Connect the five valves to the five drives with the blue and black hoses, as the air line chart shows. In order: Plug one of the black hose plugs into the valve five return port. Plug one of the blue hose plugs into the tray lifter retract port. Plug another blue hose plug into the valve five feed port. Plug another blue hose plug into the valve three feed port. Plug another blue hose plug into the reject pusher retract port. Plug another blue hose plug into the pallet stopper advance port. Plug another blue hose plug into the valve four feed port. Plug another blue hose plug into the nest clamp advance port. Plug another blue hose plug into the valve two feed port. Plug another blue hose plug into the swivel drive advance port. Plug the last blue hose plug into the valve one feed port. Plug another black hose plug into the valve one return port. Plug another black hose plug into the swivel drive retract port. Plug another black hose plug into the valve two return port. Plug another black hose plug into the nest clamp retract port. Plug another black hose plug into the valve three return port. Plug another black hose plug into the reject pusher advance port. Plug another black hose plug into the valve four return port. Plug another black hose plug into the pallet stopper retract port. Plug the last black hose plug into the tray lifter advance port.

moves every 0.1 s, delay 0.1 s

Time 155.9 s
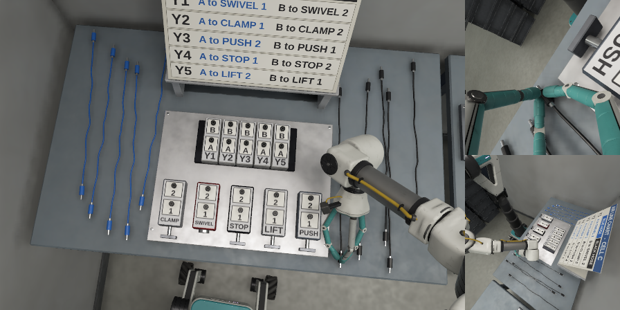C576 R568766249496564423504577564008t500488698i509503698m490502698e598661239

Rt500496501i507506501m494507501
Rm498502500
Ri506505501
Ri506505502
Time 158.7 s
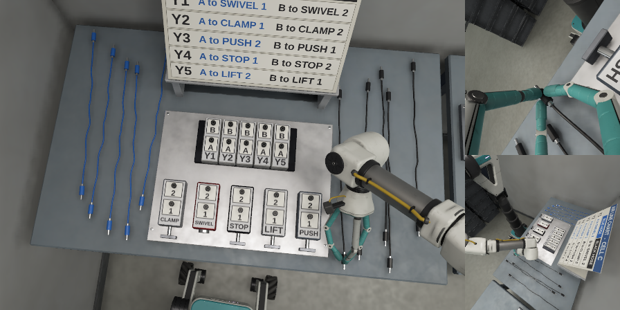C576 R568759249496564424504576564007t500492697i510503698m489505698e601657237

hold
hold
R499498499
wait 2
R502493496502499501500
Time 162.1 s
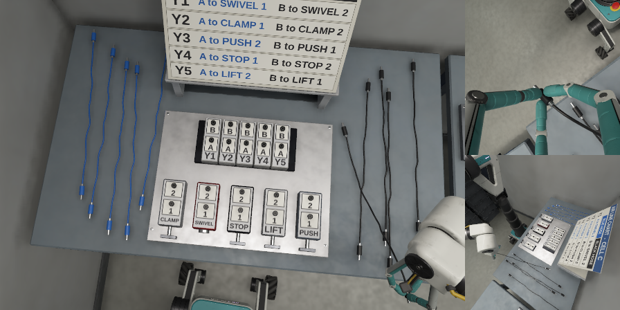C576 R595735231508590457480543588007t500492697i510503698m489505698e630636186

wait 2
R496497507502500500500
R492495516504501500500
R486491527506501500500
R481488534508502500500
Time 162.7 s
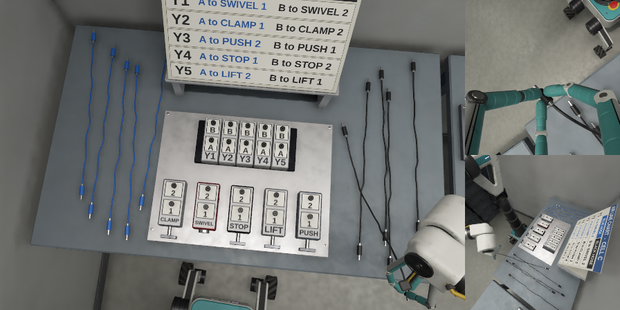C576 R594734233507591459480542589007t500492697i510503698m489505698e630636187

R479486539510502500500
R479485541511502501500
R479485542511502501500
R479485543511502501500
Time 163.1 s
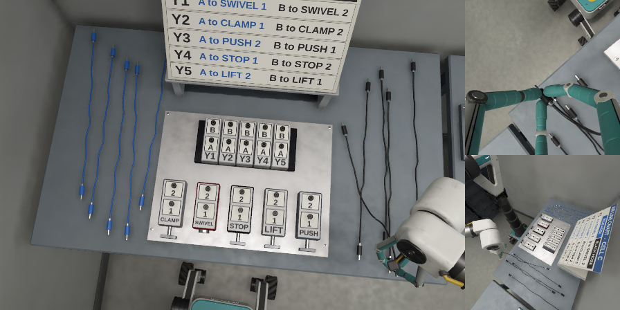C576 R588731246506595468482532593007t500492697i510503698m489505698e628635194

R479486543511502500500e494494521
R479486543511502500500
R479486542512502500500
R479487541512503501500
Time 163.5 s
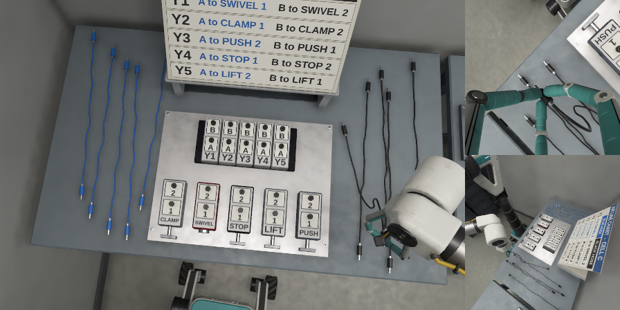C576 R581726262505598480484521597007t500492697i510503698m489505698e626633202

R478490539513503501500
R475493538514503501500
R473495537515503501500
R471496536515503501500
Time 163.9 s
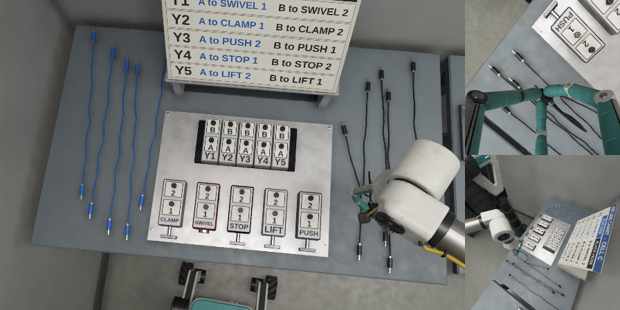C576 R574723277504600494488506599007t500492697i510503698m489505698e624633209

R471497536516503500500e493503515
R470498537516503500500
R470498537516503501500
R469498536516503501500
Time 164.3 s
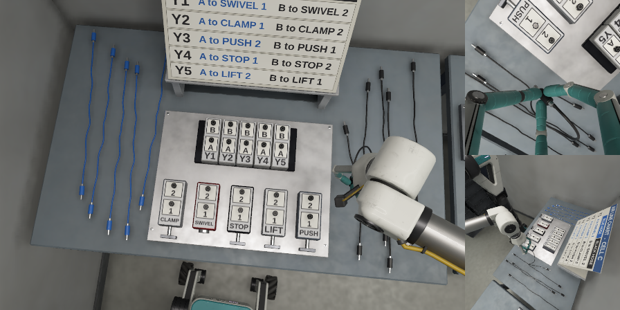C576 R564723291504599512491489599007t500492697i510503698m489504698e621634215

R469497537516503501500t500502500i494499499m506498498
R469497537516503500500t500495502i505504503m496503502
R469500536516503501500e487511519
R469504534516503501500
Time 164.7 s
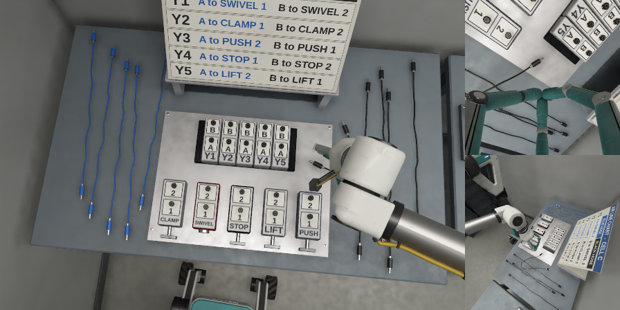C576 R554722305504596529495471596002t500492698i506503697m493504697e616637222

R469512531516503501500
R469520529515503500500
R469526527515503500500
R469528526515502501500
